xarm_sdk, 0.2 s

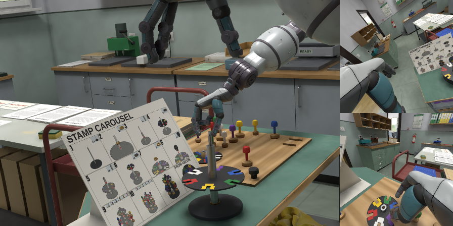R 761 -172 91, 0 47 -88, 100 0 0, 20, tips 21 31 153, 23 86 154, 8 54 93. L 510 605 489, 0 0 -100, -100 0 0, 119, tips 21 14 152, 30 -130 154, 6 -130 154. Base. Camera 241 1377 590, 38 -89 -25, -93 -37 -10
right.set_servo_cartesian([760.9, -171.8, 91.2, 179.8, -28.3, 90.0])
right.set_gripper_position(139)
right.move_thumb(21.0, 30.5, 153.3)
right.move_index(23.0, 86.5, 154.4)
right.move_middle(8.4, 54.4, 92.8)
left.set_servo_cartesian([510.5, 604.7, 489.3, 179.9, 0.0, -90.0])
left.set_gripper_position(850)
left.move_thumb(21.4, 13.5, 151.9)
left.move_index(29.9, -129.6, 153.6)
left.move_middle(5.8, -130.1, 154.5)
base.move(0.0, 0.0, 0.0)

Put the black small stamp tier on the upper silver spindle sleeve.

right.set_servo_cartesian([759.7, -146.8, 61.8, 179.8, -28.2, 89.7])
right.set_gripper_position(137)
right.move_thumb(21.4, 29.8, 153.3)
right.move_index(22.9, 86.8, 154.3)
right.move_middle(8.4, 54.5, 93.0)
left.set_servo_cartesian([511.0, 605.2, 488.7, 179.8, 0.0, -90.0])
base.move(-0.1, 0.1, 0.0)
